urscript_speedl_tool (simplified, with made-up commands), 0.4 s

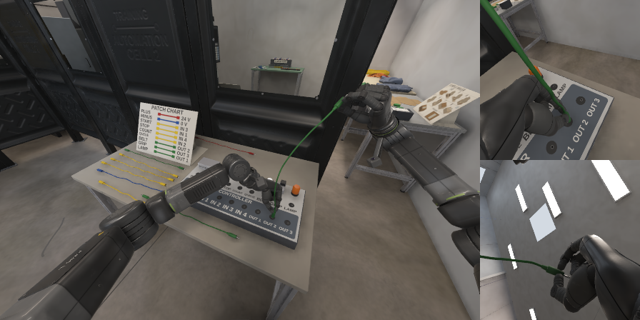R 258 126 423, -88 -22 43, -14 -74 -66, 2, tips 17 34 107, 19 56 108, 7 45 62, -10 43 56, -22 42 51. L 119 485 347, 18 93 -32, -87 -1 -50, 0, tips 15 -39 124, 16 -55 125, 7 -45 63, -10 -43 56, -22 -42 51. Base. Head 0 34. Camera 1382, 0 61 79, 100 0 0

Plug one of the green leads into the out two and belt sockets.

right: speedl(in_tool([0.000, 0.000, 0.000, 0.00, 0.00, 0.00]), a=5)
right: rq_move(254)
right: set_thumb([0.000, 0.000, 0.000])
right: set_index([0.000, 0.000, 0.000])
right: set_middle([0.000, 0.000, 0.000])
right: set_ring([0.000, 0.000, 0.000])
right: set_little([0.000, 0.000, 0.000])
left: speedl(in_tool([-0.010, 0.002, 0.028, 0.00, 0.00, 0.00]), a=5)
left: rq_move(255)
left: set_thumb([0.000, 0.004, 0.002])
left: set_index([0.000, -0.003, 0.001])
left: set_middle([0.000, 0.000, 0.000])
left: set_ring([0.000, 0.000, 0.000])
left: set_little([0.000, 0.000, 0.000])
set_base([0.000, 0.000, 0.000])
set_head([0.00, 0.00])
